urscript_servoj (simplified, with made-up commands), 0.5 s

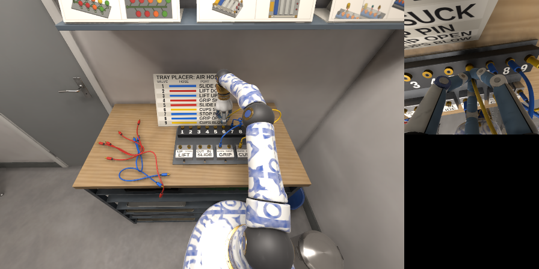R joints 8 67 36 44 -36 87 143, 653 28 85, -16 -10 -98, -57 -80 17, 4, tips 0 -7 147, 10 -1 147, -10 7 148. Torso joints 594. Base. Head 0 50. Camera 16 151 734, 64 0 -77, 0 -100 0
servoj([0.1365, 1.1696, 0.6292, 0.7659, -0.6355, 1.5189, 2.4997])
rq_move(249)
set_thumb([0.000, -0.007, 0.147])
set_index([0.010, -0.001, 0.147])
set_middle([-0.010, 0.007, 0.148])
set_torso([0.594])
set_base([0.000, 0.000, 0.0000])
set_head([0.0002, 0.8728])

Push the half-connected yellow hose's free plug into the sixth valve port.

servoj([0.1412, 1.1645, 0.6273, 0.7725, -0.6336, 1.5167, 2.4971])
rq_move(197)
set_thumb([0.000, -0.026, 0.146])
set_index([0.019, 0.011, 0.146])
set_middle([-0.020, 0.012, 0.146])
set_base([0.000, 0.000, -0.0003])
